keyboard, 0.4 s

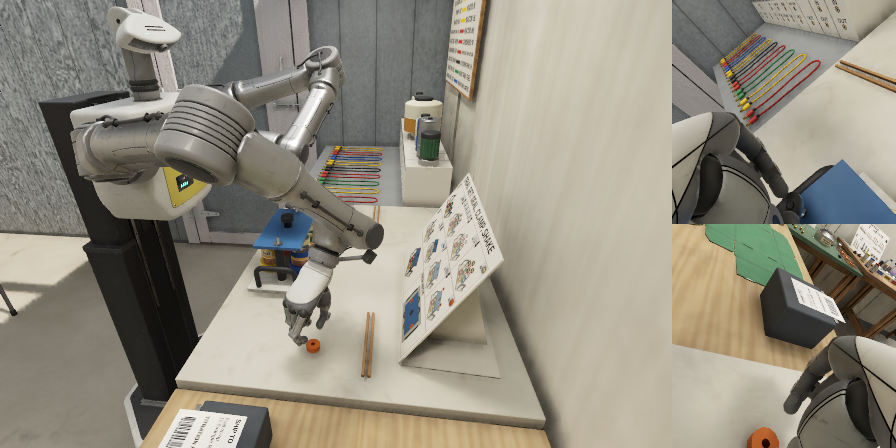R -62 539 555, 0 100 0, -62 0 -79, 19, tips 16 26 122, 17 75 123, 7 47 80, -11 43 71. L -134 442 991, 0 100 0, -25 0 -97, 5, tips 17 -35 123, 19 -66 123, 7 -48 72, -11 -45 64. Base. Camera 583, -1 46 89, 100 2 0

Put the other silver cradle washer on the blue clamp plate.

R> x1 L> f2 x5
